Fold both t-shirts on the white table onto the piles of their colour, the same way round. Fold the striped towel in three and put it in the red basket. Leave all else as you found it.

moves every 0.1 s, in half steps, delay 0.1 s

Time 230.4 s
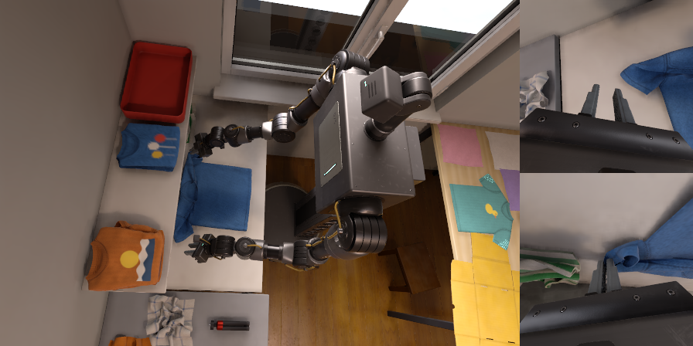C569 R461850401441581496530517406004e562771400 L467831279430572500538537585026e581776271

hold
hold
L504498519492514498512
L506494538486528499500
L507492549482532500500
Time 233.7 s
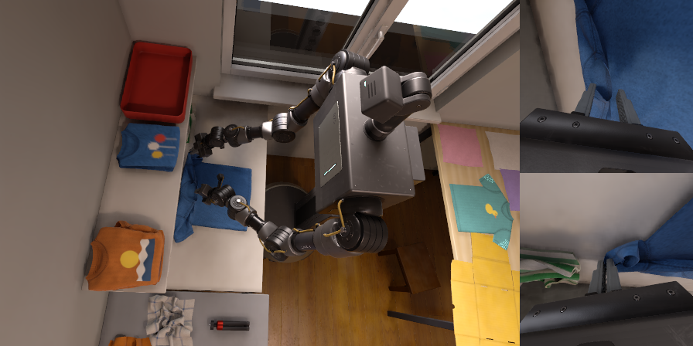C569 R461850401441581496530517406004e562771400 L475842344450583524575555464038e557771281

L485534511495498493500
L488530510497498493500
L490524508497498493500
L495514503
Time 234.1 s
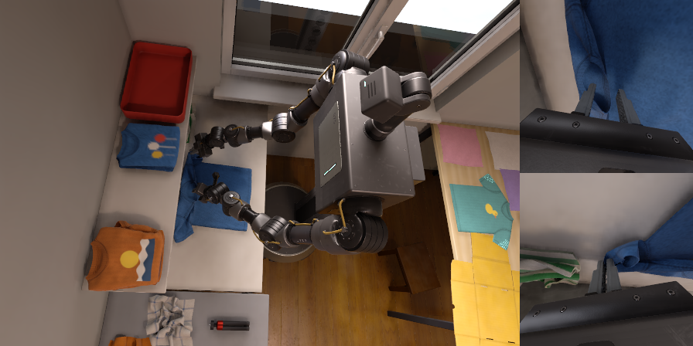C569 R461850401441581496530517406004e562771400 L472849347455587521579550464038e551768289

hold
hold
hold
hold
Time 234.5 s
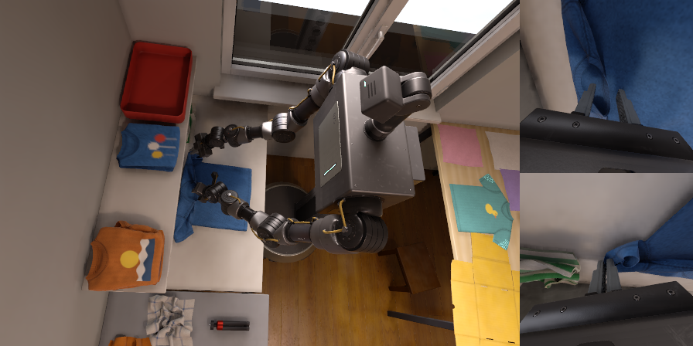C569 R461850400441581496530517406004e562771400 L471850347456587520580549464038e549767292

L493502505500500500489
L488504506
L491502504
hold
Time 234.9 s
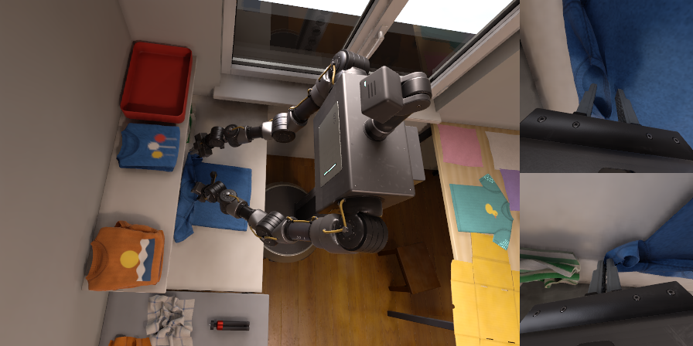C569 R461850401441581496530517406004e562771400 L470850348456587520580549464028e548766293

hold
hold
hold
hold
L496504501500500500487
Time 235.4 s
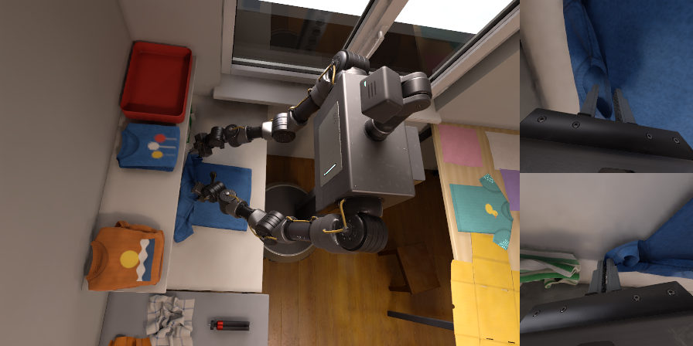C569 R461850400441581496530517406004e562771400 L470850348456587520580549464027e547765294

L491506504
hold
L498500502
hold
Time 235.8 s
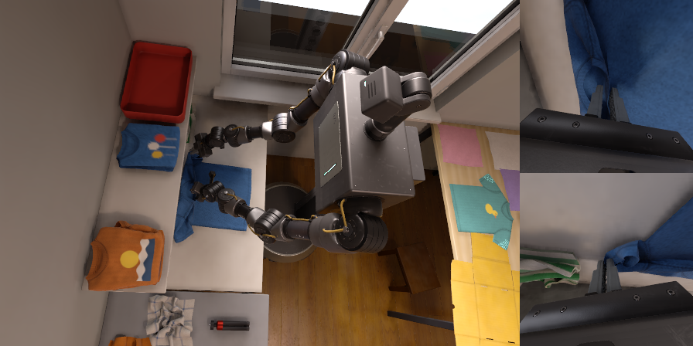C569 R461850401441581496530517406004e562771400 L468851348456587520580549464014e546764296

hold
L500500500
hold
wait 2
L496502501500500500486
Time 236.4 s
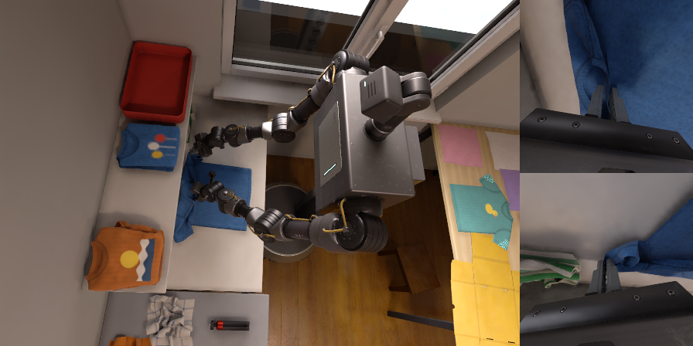C569 R461850401441581496530517406004e562771400 L468851348456587520580549464014e546764296

L493506503
hold
hold
L500500500
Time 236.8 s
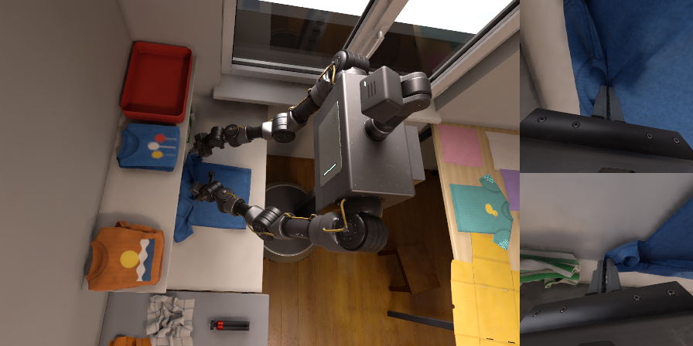C569 R461850401441581496530517406004e562771400 L467852349456587520580549464002e544763297

hold
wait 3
Re505512503 L500498500e507514495
R500498500e510524502 Le511528488
R500498500e515532499 Le510536484
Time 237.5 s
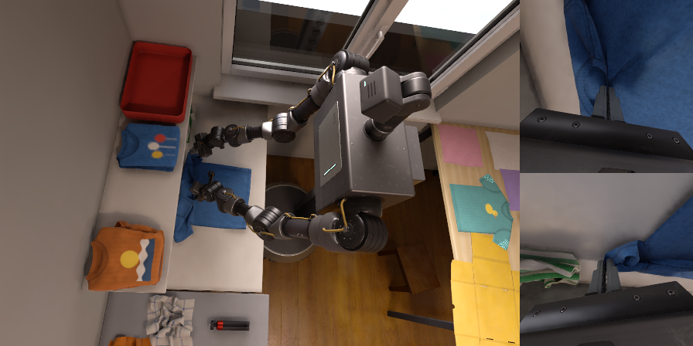C569 R461850401441581496529517406004e563771401 L467852349456587520580549464002e545764297

Re513536497 Le508540481
Re515540495 Le508544481
Re515542495 Le508546481
Re513544495 Le508546483
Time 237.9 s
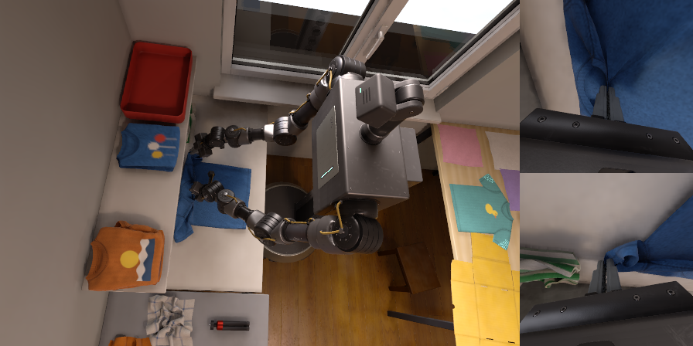C569 R461850401441581496530517406004e566779400 L467852349456587520580549464002e547772293

Re511544496 Le507546487
Re509544496 Le505544489
Re509544496 Le505544489
Re507542497 L498500500e504542493
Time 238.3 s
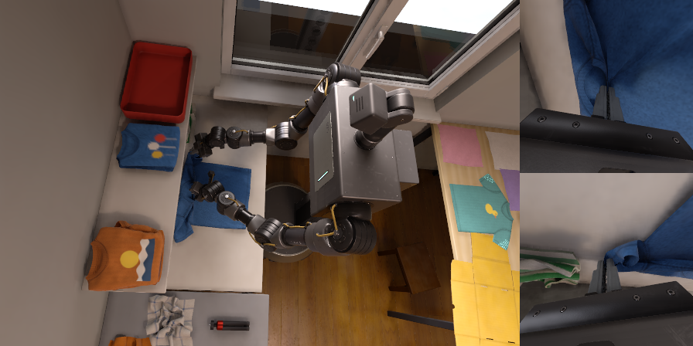C569 R461850401441581496530517406004e569788399 L467852349456587520580549464002e549782289

Re504536499 Le501536494
R500502500e502530498 Le501530496
Re500522498 L500502500e500522498
Le500514500
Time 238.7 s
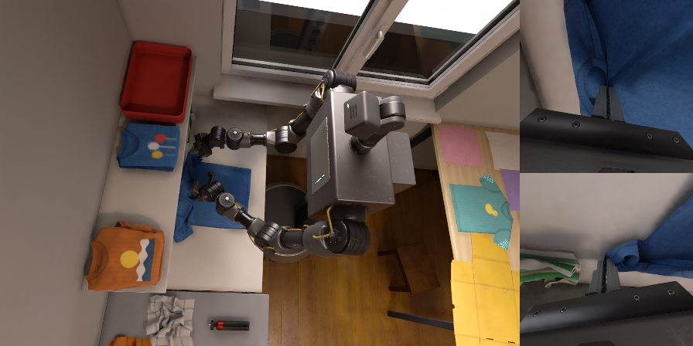C569 R461850401441581496530517406004e570796399 L467852348456587520580549464002e550790288

hold
hold
L494488501502500502500
L487472501503500507500
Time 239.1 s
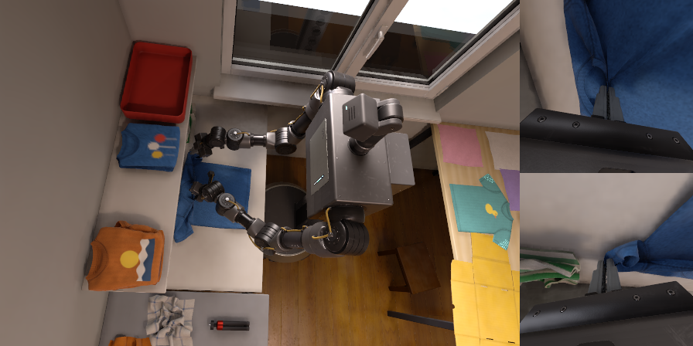C569 R461850401441581496530517406004e570798399 L467852348456587520580549464002e550792287

L484464500502500509500
L479464501504498509500
L467466503506498512500
L452470502509498516500
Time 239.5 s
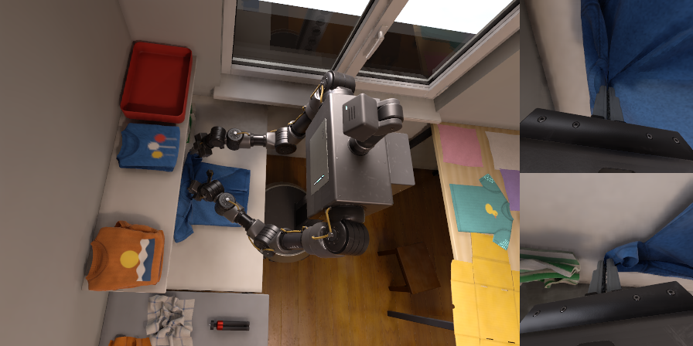C569 R461850401441581496530517406004e570798399 L464845349451584522577554466002e549792286

L442476501508498520500
L438482502508498520500
L438492504507498516500
L442504503505498513500
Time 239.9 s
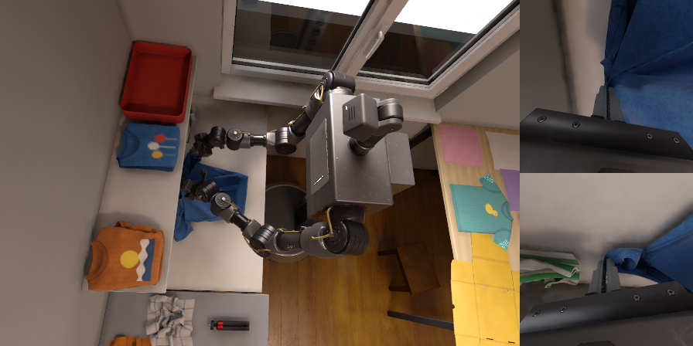C569 R461850401441581496530517406004e570798399 L452840349440576525570565470002e544789285

L446512504506498512500
L450518503506498512500
L458522503
L467526503501498504500
